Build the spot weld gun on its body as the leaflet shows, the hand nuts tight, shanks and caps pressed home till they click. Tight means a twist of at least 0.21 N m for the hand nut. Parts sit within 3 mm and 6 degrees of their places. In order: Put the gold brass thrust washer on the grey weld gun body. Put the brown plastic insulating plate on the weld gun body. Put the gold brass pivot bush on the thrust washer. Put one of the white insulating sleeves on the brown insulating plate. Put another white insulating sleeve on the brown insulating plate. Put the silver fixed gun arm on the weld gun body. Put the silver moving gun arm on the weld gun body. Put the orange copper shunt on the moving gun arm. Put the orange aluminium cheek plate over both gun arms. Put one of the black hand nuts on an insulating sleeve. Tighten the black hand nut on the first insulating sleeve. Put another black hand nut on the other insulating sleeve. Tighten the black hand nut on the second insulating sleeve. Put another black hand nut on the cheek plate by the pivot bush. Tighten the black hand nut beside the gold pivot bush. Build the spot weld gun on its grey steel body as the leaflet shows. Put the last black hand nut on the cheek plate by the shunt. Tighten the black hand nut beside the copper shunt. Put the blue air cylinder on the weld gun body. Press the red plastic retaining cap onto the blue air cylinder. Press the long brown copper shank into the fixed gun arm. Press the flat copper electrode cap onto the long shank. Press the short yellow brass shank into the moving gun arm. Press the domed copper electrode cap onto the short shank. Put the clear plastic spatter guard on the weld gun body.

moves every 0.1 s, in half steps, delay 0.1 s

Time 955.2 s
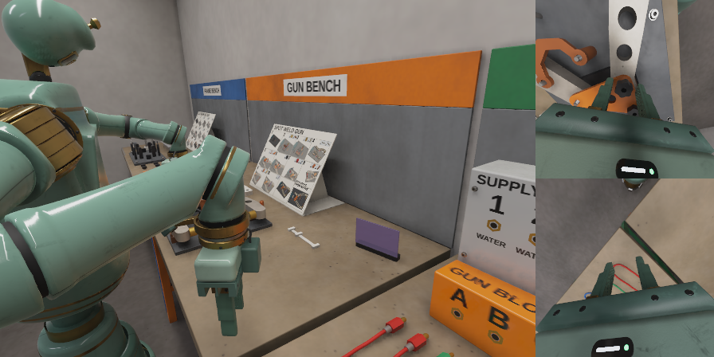C518 R481580340499600500509500600039e432529287 L416591503498600500400498508039e357531544

L500498500500550500460
L500498500500600500500
L500498500500620500500e494518497
L498498500500622500500
L498498500500622500500
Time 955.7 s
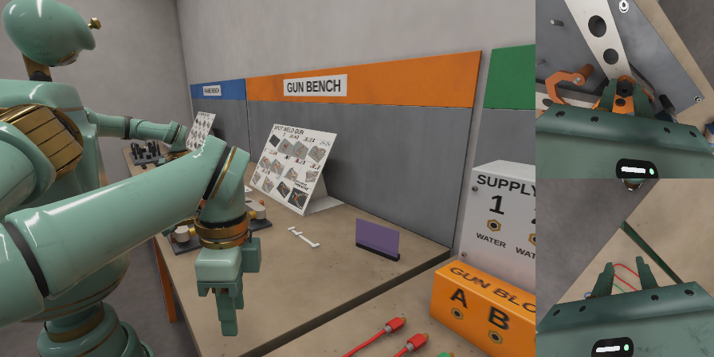C518 R481580340499600500509500600039e432528287 L416591503499600501421498562028e357533543

L498498500500620500500
L498498500500620500500
L498498500500622500500
L498498498500622500500
L500498498500620500500
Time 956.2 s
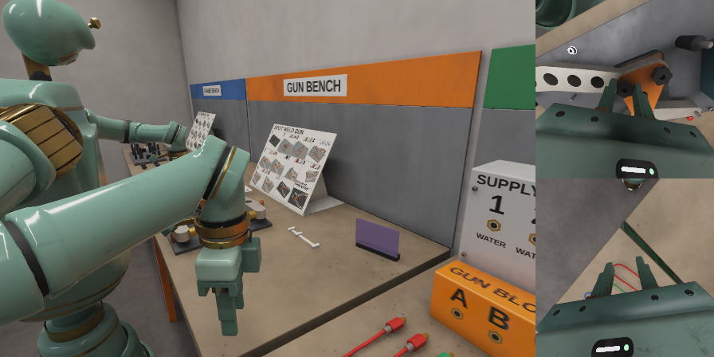C518 R481580340499600500509500600039e432528287 L416591504501600501533498594028e356537543

L500498498500620500500
L498498498500620500500
L498498498500622500500e497518495
L498498498500622500500
L498498498500620500500
